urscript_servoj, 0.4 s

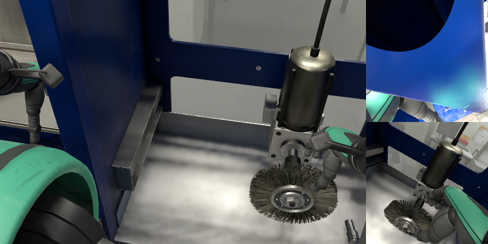R joints -1 51 30 91 79 -68 -20, 469 -508 251, 6 26 -96, 99 7 8, 63, tips 14 7 124, 21 86 126, 4 86 125, -12 86 122, -28 87 109. L joints 33 -4 -42 124 -15 -115 34, 431 -15 336, 0 0 -100, -100 0 0, 96, tips 15 12 123, 21 -106 124, 4 -106 125, -13 -107 122, -28 -104 102. Torso joints 190. Camera -49 -363 850, 70 14 -70, 20 -98 0
servoj([-0.0199, 0.8862, 0.5313, 1.5926, 1.3793, -1.1905, -0.3528]) # right
rq_move(87) # right
set_thumb([0.014, 0.007, 0.124]) # right
set_index([0.021, 0.086, 0.126]) # right
set_middle([0.004, 0.086, 0.125]) # right
set_ring([-0.012, 0.086, 0.122]) # right
set_little([-0.028, 0.087, 0.109]) # right
servoj([0.5730, -0.0781, -0.7320, 2.1709, -0.2584, -2.0088, 0.5921]) # left
rq_move(0) # left
set_thumb([0.015, 0.012, 0.123]) # left
set_index([0.021, -0.106, 0.124]) # left
set_middle([0.004, -0.106, 0.125]) # left
set_ring([-0.013, -0.107, 0.122]) # left
set_little([-0.028, -0.104, 0.102]) # left
set_torso([0.190])

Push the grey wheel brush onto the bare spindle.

servoj([-0.1247, 0.8880, 0.7537, 1.6918, 1.4241, -1.3376, -0.3271]) # right
rq_move(88) # right
set_thumb([0.015, 0.008, 0.124]) # right
set_index([0.021, 0.085, 0.126]) # right
set_little([-0.028, 0.088, 0.109]) # right
